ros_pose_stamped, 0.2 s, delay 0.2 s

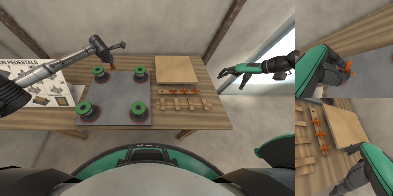R 464 -465 155, 0 0 -100, 71 70 0, 96, tips 15 -12 123, 24 106 124, 6 106 126, -10 40 66, -21 39 59. L 604 225 146, 0 0 -100, -94 -35 0, 0, tips 15 -37 125, 16 -58 125, 7 -45 63, -10 -43 56, -22 -42 51. Base. Head 0 55. Camera 96 0 577, 53 0 -85, 0 -100 0
right_pose: {position: {x: 0.4635, y: -0.4653, z: 0.1553}, orientation: {x: -0.384, y: -0.923, z: -0.001, w: 0.001}}
right_gripper: {position: 0.0960}
right_thumb: {thumb_x: 0.0150, thumb_y: -0.0123, thumb_z: 0.1230}
right_index: {index_x: 0.0236, index_y: 0.1061, index_z: 0.1241}
right_middle: {middle_x: 0.0062, middle_y: 0.1064, middle_z: 0.1257}
right_ring: {ring_x: -0.0100, ring_y: 0.0400, ring_z: 0.0658}
right_little: {little_x: -0.0213, little_y: 0.0392, little_z: 0.0594}
left_pose: {position: {x: 0.6042, y: 0.2247, z: 0.1458}, orientation: {x: 0.821, y: -0.571, z: -0.001, w: 0.001}}
left_gripper: {position: 0.0000}
left_thumb: {thumb_x: 0.0152, thumb_y: -0.0370, thumb_z: 0.1245}
left_index: {index_x: 0.0158, index_y: -0.0582, index_z: 0.1251}
left_middle: {middle_x: 0.0065, middle_y: -0.0451, middle_z: 0.0627}
left_ring: {ring_x: -0.0099, ring_y: -0.0435, ring_z: 0.0556}
left_little: {little_x: -0.0222, little_y: -0.0416, little_z: 0.0507}
base: {forward: 0.0000, left: 0.0000, turn_left: 0.000}
head: {pan: 0.000, tilt: 0.959}

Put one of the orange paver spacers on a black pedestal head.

right_pose: {position: {x: 0.4635, y: -0.4656, z: 0.1553}, orientation: {x: -0.384, y: -0.923, z: -0.001, w: 0.001}}
right_thumb: {thumb_x: 0.0150, thumb_y: -0.0115, thumb_z: 0.1234}
right_index: {index_x: 0.0236, index_y: 0.1063, index_z: 0.1241}
right_middle: {middle_x: 0.0061, middle_y: 0.1066, middle_z: 0.1256}
right_ring: {ring_x: -0.0101, ring_y: 0.0399, ring_z: 0.0652}
right_little: {little_x: -0.0212, little_y: 0.0393, little_z: 0.0594}
left_pose: {position: {x: 0.6239, y: 0.2938, z: 0.1458}, orientation: {x: 0.884, y: -0.468, z: -0.002, w: -0.001}}
left_thumb: {thumb_x: 0.0162, thumb_y: -0.0480, thumb_z: 0.1212}
left_index: {index_x: 0.0173, index_y: -0.0477, index_z: 0.1214}
left_middle: {middle_x: 0.0065, middle_y: -0.0451, middle_z: 0.0630}
left_ring: {ring_x: -0.0100, ring_y: -0.0432, ring_z: 0.0558}
left_little: {little_x: -0.0216, little_y: -0.0416, little_z: 0.0515}
